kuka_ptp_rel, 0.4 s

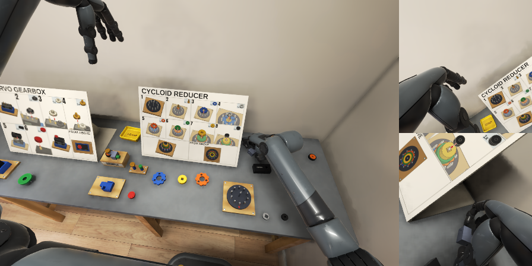R joints 14 22 -23 92 30 -58 -7, 590 -162 11, 0 0 -100, 85 53 0, 27, tips 17 16 108, 27 77 109, 6 43 75, -13 40 67. L joints 41 69 0 123 70 -105 42, 526 301 477, 0 0 -100, -100 0 0, 96, tips 17 13 122, 29 -106 123, 6 -107 125, -18 -107 121. Torso joints 720. Base. Camera 126 11 670, 63 9 -77, 14 -99 0

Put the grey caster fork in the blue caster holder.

R: PTP_REL {A1 0.00, A2 -0.02, A3 0.00, A4 -0.10, A5 0.02, A6 0.09, A7 -0.06}
R: GRIP(22.0)
R: SET_thumb({thumb_x 0.1, thumb_y 5.7, thumb_z 0.0})
R: SET_index({index_x -0.1, index_y -6.1, index_z 0.1})
